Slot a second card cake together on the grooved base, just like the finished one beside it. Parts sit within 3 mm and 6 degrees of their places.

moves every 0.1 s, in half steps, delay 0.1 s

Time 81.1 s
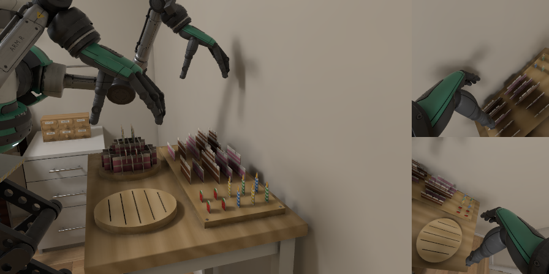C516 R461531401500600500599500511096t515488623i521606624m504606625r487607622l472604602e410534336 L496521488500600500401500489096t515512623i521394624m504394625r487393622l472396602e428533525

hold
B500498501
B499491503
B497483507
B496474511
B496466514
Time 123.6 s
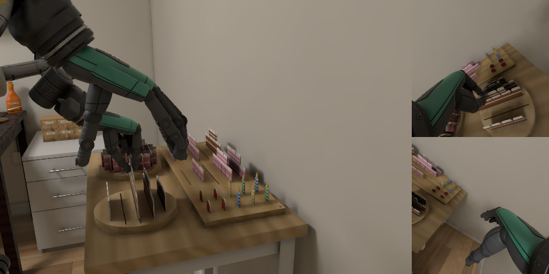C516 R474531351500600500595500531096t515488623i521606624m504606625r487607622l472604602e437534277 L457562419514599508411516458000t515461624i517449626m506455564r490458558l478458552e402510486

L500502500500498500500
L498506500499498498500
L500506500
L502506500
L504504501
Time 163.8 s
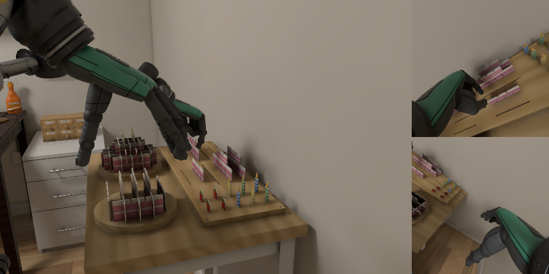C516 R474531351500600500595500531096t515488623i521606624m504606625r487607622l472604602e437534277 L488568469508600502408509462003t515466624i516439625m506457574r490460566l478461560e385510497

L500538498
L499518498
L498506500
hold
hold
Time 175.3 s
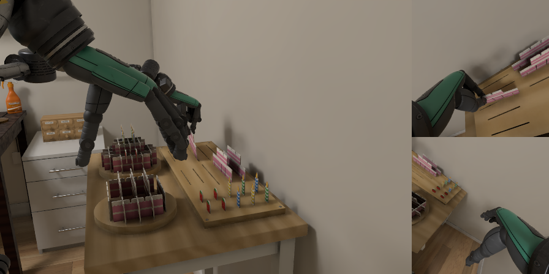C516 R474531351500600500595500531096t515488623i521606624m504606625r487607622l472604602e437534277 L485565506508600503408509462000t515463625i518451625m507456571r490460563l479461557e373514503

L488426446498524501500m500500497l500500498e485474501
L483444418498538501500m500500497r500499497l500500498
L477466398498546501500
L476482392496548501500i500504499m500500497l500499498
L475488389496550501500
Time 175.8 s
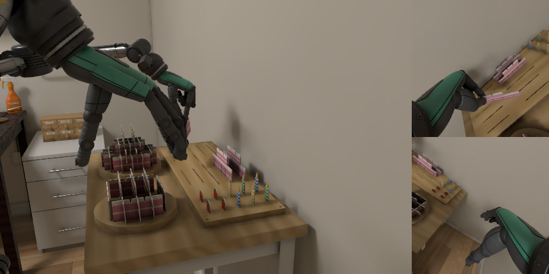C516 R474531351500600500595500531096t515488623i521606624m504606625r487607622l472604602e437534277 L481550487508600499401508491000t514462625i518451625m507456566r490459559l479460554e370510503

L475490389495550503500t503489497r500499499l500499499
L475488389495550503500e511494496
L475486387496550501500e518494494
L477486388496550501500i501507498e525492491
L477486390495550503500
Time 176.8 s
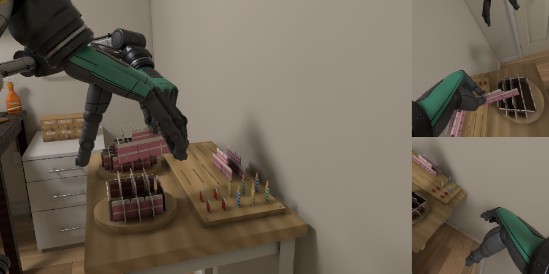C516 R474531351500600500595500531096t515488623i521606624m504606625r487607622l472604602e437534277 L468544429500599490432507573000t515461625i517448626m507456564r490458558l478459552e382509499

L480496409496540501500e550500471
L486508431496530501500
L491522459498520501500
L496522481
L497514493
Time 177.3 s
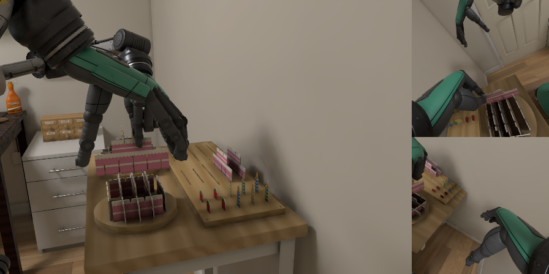C516 R475531351500600500595500531096t515488623i521606624m504606625r487607622l472604602e437534277 L464546410495599488454508589000t515461625i517448626m507456564r490458558l478459552e394510492

hold
hold
hold
L500508502502498500500
L498516501506494499500
L498524501
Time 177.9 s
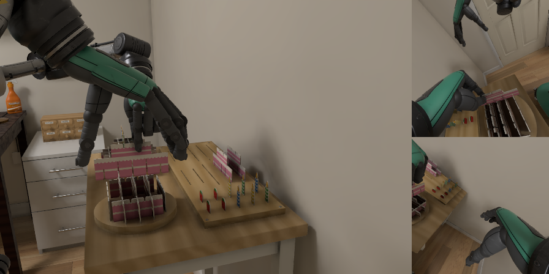C516 R474531351500600500595500531096t515488623i521606624m504606625r487607622l472604602e437534277 L464547410495599488454508588000t515461625i517448626m507456564r490458558l478459552e394511492

L500526500
L500530500
L500526500
L500516500
hold
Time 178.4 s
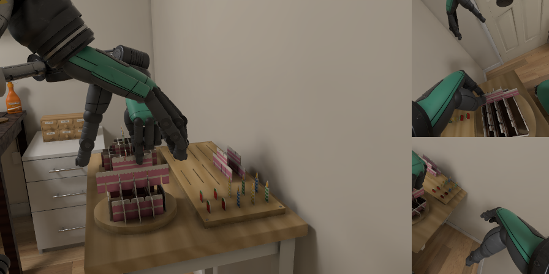C516 R474531351500600500595500531096t515488623i521606624m504606625r487607622l472604602e437534277 L464554410496599491452506588000t515461625i517448626m507456564r490458558l478459552e394513493

L500500500
hold
hold
L498504500502498499500
L499510498
L500512498502498499500e498496501
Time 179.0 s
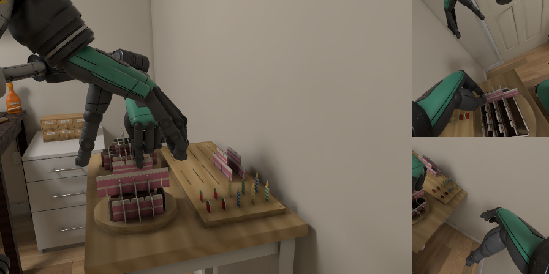C516 R474531351500600500595500531096t515488623i521606624m504606625r487607622l472604602e437534277 L464556410496600492451506587000t515461625i517448626m507456564r490458558l478459552e394513493

L500514498e498498501
L500516500e500502500
L500520500e502506499
L500522500
L500524500
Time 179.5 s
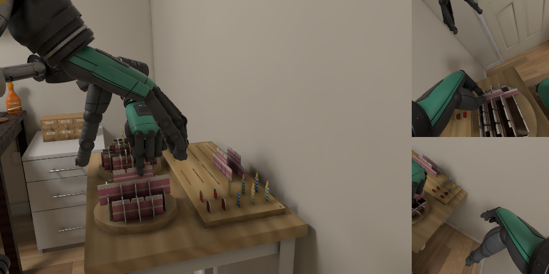C516 R474531351500600500595500531096t515488623i521606624m504606625r487607622l472604602e437534277 L464561410497600492451505587000t515459624i517449625m507456564r490458558l478459552e394513492

L501526502
L502524500t502493498
L502518500t500494498i501508497
L500514500t501495499i501507498
L502510500t502491497i501511496
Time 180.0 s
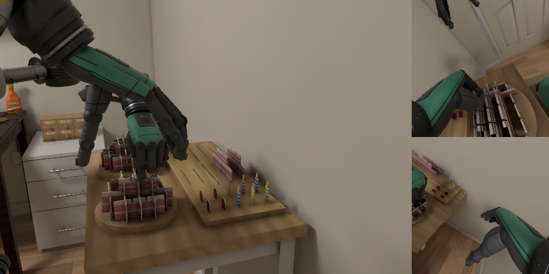C516 R474531351500600500595500531096t515488623i521606624m504606625r487607622l472604602e437534277 L464566410497600492451506587000t513460625i517446626m507455565r490458558l477459552e394516492

L502506500i501511496
Lt503495499i500502499m500500501r499500501l501500501
Lt505488497i501507497m500501503r500501503l501501503
Lt505493499i500499500m500501505r500501504l502501504
Li500499501r500501504
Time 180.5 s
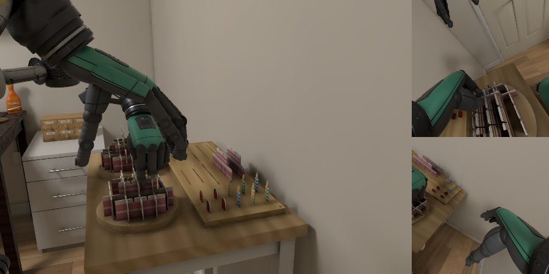C516 R474531351500600500595500531096t515488623i521606624m504606625r487607622l472604602e437534277 L465567410497600492451505587000t510464625i517451625m507456567r490459560l477460554e395516492

Lt505496499i500496501m500500504r500501503l501500503
Lt503503500i499491502m500500504r500501503l501501503
Lt501507500i498490500r500500503
Lt500507500m499500503r500500502
Ll500500501
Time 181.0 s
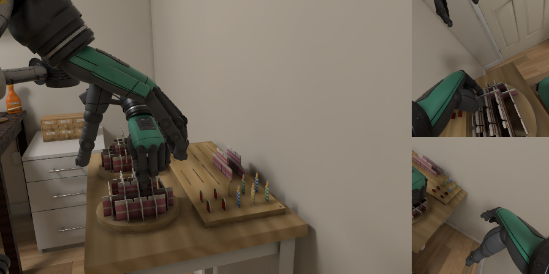C516 R474531351500600500595500531096t515488623i521606624m504606625r487607622l472604602e437534277 L465567410497600492451505587000t515464625i516442626m507456573r490460565l479461559e395517492

Li500498500
hold
L500496500
L500478500
L500458500500498500500
L510436511500490498500e491470504
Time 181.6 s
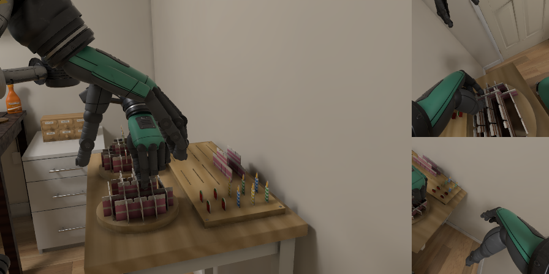C516 R474531351500600500595500531096t515488623i521606624m504606625r487607622l472604602e437534277 L465566410497600492451505587004t515467625i516440625m506456575r490460566l479461560e395516492

L520426527500482498500e489462504
L541438551500466498500e484468507
L557462571500452500500e482476508
L565482581502446499500e484480507
L565496581502444499500e491484502
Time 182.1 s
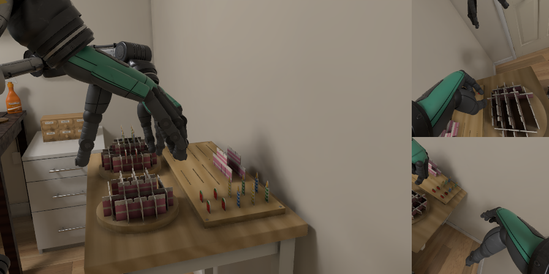C516 R474531351500600500595500531096t515488623i521606624m504606625r487607622l472604602e437534277 L473551420500600492432506573004t515467625i516440625m506456575r490460566l479461560e391509494

L565502579503442497500e496484499
L565502579503442497500e504480493
L566504577503444497500
L568502578503444497500
L567504580505442497500
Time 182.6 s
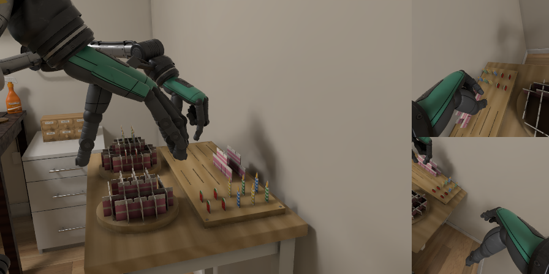C516 R474531351500600500595500531096t515488623i521606624m504606625r487607622l472604602e437534277 L490550441505600495405506530004t515467625i516440625m506456575r490460566l479461560e391504493

L567504580505442497500
L567512580505444497500e534492469
L565524579503446497500e544498463
L556542569503452497500
L543560553502462499500
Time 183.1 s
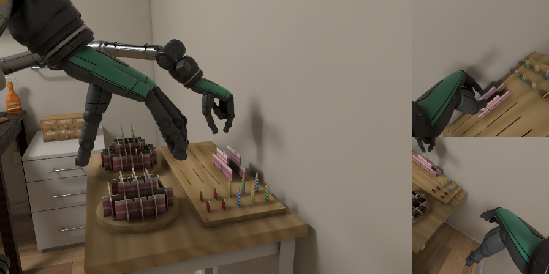C516 R474531351500600500595500531096t515488623i521606624m504606625r487607622l472604602e437534277 L508553463508600500402507480004t515467625i516440625m506456575r490460566l479461560e400503486

L526566531502478499500
L512564511
L502552500502498499500
L500536498
L500518498
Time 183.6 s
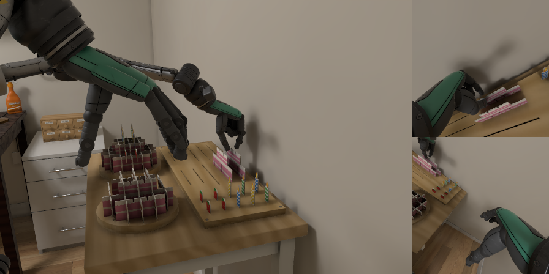C516 R474531351500600500595500531096t515488623i521606624m504606625r487607622l472604602e437535277 L515568470508600503408509462004t515467625i516440625m506456575r490460566l479461560e406510481

hold
hold
hold
Lt500494500i500504500
hold
Lt500494500i500505500
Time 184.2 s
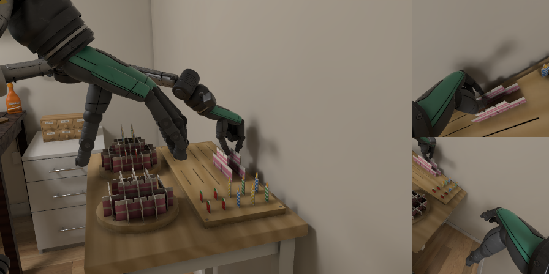C516 R474531351500600500595500531096t515488623i521606624m504606625r487607622l472604602e437535277 L515571470508600503408509462000t515464625i516442626m506456575r490460566l479461560e406511481

Lt500494500i500505500
Li501505500
Lt500497499i500502499
L500496500t501493497i501506497m501500498r500500498l500500498
L500490500t501492497i501506497m501500497r500500497l501500497
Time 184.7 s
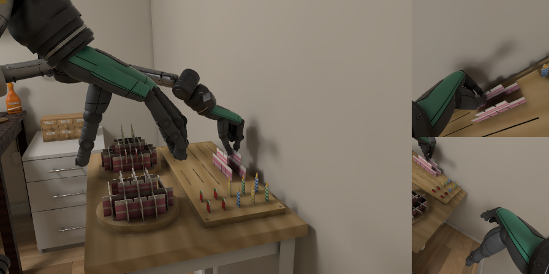C516 R474531351500600500595500531096t515488623i521606624m504606625r487607622l472604602e437535277 L515570470508600503408509462000t515460625i516446626m506456575r490460566l479461560e406511481

L500476500t501491497i501507498m500500497
L500462500m500500497r500500497l501499497e499482498
L500444500m500500497r500500497e499474496
L500424500t501493498i501508497m500500497r500500497l500500498e495466495
L492412492500508502500m500500497r500500497l500500498
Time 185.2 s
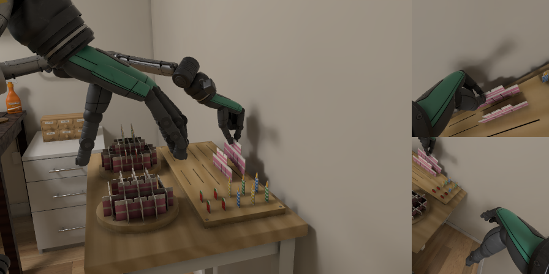C516 R474531351500600500595500531096t515488623i521606624m504606625r487607622l472604602e437534277 L515561470509600503408509462000t515459624i516446626m506456570r490460561l479460555e406507481

L475410476500520502500
L459428457498534501500i501507498m500500497r500499498l500499498
L445450444496546501500
L437474438496552501500e453496540
L433488435496554501500m500499499r499498499l500499500e459502535
